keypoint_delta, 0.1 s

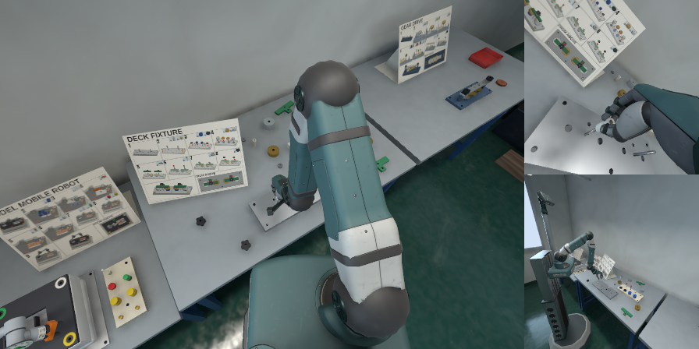R 62 830 429, 1 100 5, -28 -5 96, 7, tips 15 36 124, 24 54 125, 7 60 125. Base. Head 2 58. Camera 948, 0 85 53, 100 0 0

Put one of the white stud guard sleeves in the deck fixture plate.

R500527500498500506502501494t500517494i498494498m499488494 E500499
